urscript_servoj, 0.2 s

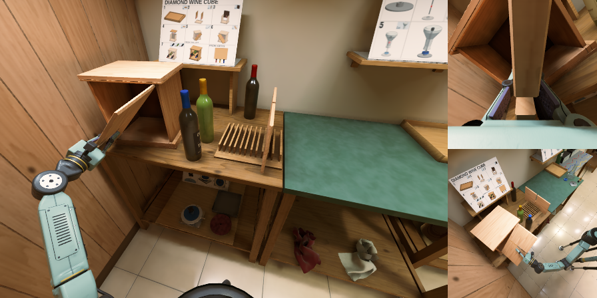R joints -77 49 42 88 83 50 92, 827 357 144, 96 -29 2, -19 -68 -71, 12. Torso joints 616. Base. Camera 241 -10 508, 78 -9 -63, -11 -99 0
servoj([-1.3472, 0.8527, 0.7274, 1.5398, 1.4563, 0.8813, 1.6047])
rq_move(230)
set_torso([0.616])
set_base([0.000, 0.000, 0.0000])

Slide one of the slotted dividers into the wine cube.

servoj([-1.3334, 0.8678, 0.7325, 1.5287, 1.4711, 0.8655, 1.5754])
rq_move(255)
set_base([0.000, 0.000, 0.0002])
